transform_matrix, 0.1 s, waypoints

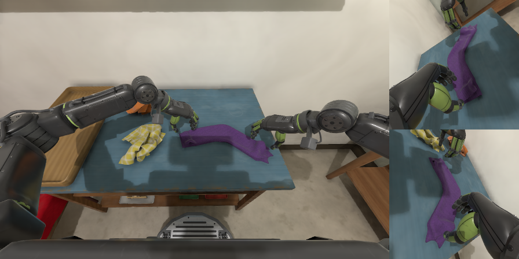R 400 -258 842, 0 0 -100, 67 74 0, 60, tips 15 9 124, 21 84 126, 4 84 126, -12 85 122, -27 87 109. L 462 41 841, 0 0 -100, -29 96 0, 50, tips 14 -15 124, 21 -79 126, 4 -80 125, -12 -80 122, -28 -82 109. Base. Head 0 51. Camera 97 -1 1292, 62 0 -78, 0 -100 0
right matrix: -0.742 0.670 -0.002 0.400 0.670 0.742 0.001 -0.258 0.002 -0.001 -1.000 0.842; gripper: 0.060; thumb: 0.015 0.009 0.124; index: 0.021 0.084 0.126; middle: 0.004 0.084 0.126; ring: -0.012 0.085 0.122; little: -0.027 0.087 0.109
left matrix: -0.957 -0.291 -0.001 0.462 -0.291 0.957 0.004 0.041 0.000 0.004 -1.000 0.841; gripper: 0.050; thumb: 0.014 -0.015 0.124; index: 0.021 -0.079 0.126; middle: 0.004 -0.080 0.125; ring: -0.012 -0.080 0.122; little: -0.028 -0.082 0.109
base: 0.000 0.000 0.000
head: 0.002 0.899

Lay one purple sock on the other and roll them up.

right matrix: -0.746 0.666 -0.002 0.400 0.666 0.746 0.001 -0.260 0.002 0.000 -1.000 0.805; gripper: 0.058; thumb: 0.015 0.010 0.124; index: 0.021 0.083 0.126; middle: 0.004 0.083 0.126; ring: -0.012 0.084 0.122; little: -0.028 0.086 0.109
left thumb: 0.015 -0.014 0.124; index: 0.021 -0.080 0.126
head: 0.002 0.897
